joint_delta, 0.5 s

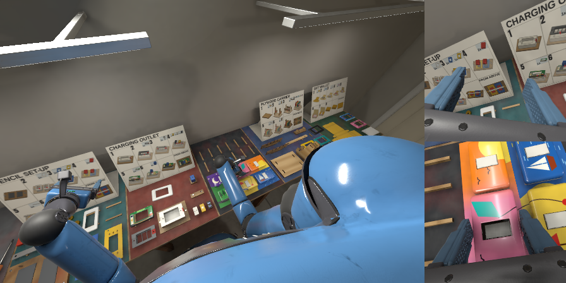R joints 3 0 95 -40 -92 -94, 433 -376 50, -1 -64 -77, -100 2 0, 69. L joints 20 0 144 12 -88 134, 503 321 345, 83 8 -55, -25 -82 -51, 86. Torso joints 732. Base. Camera 100 -32 853, 59 -26 -77, -41 -91 0

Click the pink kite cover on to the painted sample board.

R501496478499527515487 B500500500
